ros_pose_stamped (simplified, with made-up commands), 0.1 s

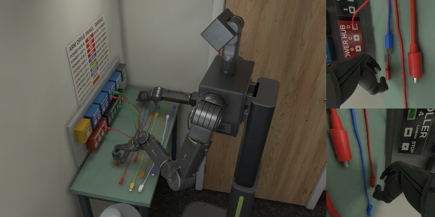R 605 -362 874, 28 -68 -68, 93 38 0, 9, tips 15 24 91, 15 55 92, 5 37 62, -8 34 56, -18 33 50. L 509 169 873, 26 68 -69, -93 36 0, 10, tips 14 -23 91, 14 -55 92, 5 -37 62, -8 -34 55, -18 -33 50. Base. Camera -97 1036 1975, 30 -74 -60, -93 -37 0
right_pose: {position: {x: 0.6048, y: -0.3622, z: 0.8738}, orientation: {x: 0.511, y: 0.760, z: -0.225, w: 0.333}}
right_gripper: {position: 0.0092}
right_thumb: {thumb_x: 0.0150, thumb_y: 0.0239, thumb_z: 0.0908}
right_index: {index_x: 0.0150, index_y: 0.0549, index_z: 0.0920}
right_middle: {middle_x: 0.0051, middle_y: 0.0366, middle_z: 0.0624}
right_ring: {ring_x: -0.0085, ring_y: 0.0342, ring_z: 0.0557}
right_little: {little_x: -0.0183, little_y: 0.0331, little_z: 0.0503}
left_pose: {position: {x: 0.5086, y: 0.1692, z: 0.8729}, orientation: {x: -0.518, y: 0.758, z: 0.225, w: 0.327}}
left_gripper: {position: 0.0101}
left_thumb: {thumb_x: 0.0141, thumb_y: -0.0233, thumb_z: 0.0908}
left_index: {index_x: 0.0144, index_y: -0.0551, index_z: 0.0921}
left_middle: {middle_x: 0.0055, middle_y: -0.0368, middle_z: 0.0620}
left_ring: {ring_x: -0.0082, ring_y: -0.0336, ring_z: 0.0552}
left_little: {little_x: -0.0179, little_y: -0.0326, little_z: 0.0499}
base: {forward: 0.0000, left: 0.0000, turn_left: 0.000}

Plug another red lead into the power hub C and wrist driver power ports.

right_pose: {position: {x: 0.6048, y: -0.3610, z: 0.8554}, orientation: {x: 0.511, y: 0.760, z: -0.226, w: 0.333}}
right_gripper: {position: 0.0093}
right_thumb: {thumb_x: 0.0147, thumb_y: 0.0243, thumb_z: 0.0908}
right_index: {index_x: 0.0150, index_y: 0.0543, index_z: 0.0919}
right_middle: {middle_x: 0.0052, middle_y: 0.0366, middle_z: 0.0625}
right_little: {little_x: -0.0182, little_y: 0.0331, little_z: 0.0505}
left_pose: {position: {x: 0.5070, y: 0.1690, z: 0.8539}, orientation: {x: -0.512, y: 0.763, z: 0.221, w: 0.328}}
left_thumb: {thumb_x: 0.0141, thumb_y: -0.0232, thumb_z: 0.0908}
left_index: {index_x: 0.0143, index_y: -0.0551, index_z: 0.0921}
left_middle: {middle_x: 0.0055, middle_y: -0.0370, middle_z: 0.0626}
left_ring: {ring_x: -0.0083, ring_y: -0.0335, ring_z: 0.0552}
left_little: {little_x: -0.0177, little_y: -0.0327, little_z: 0.0500}
base: {forward: 0.0001, left: 0.0000, turn_left: 0.000}
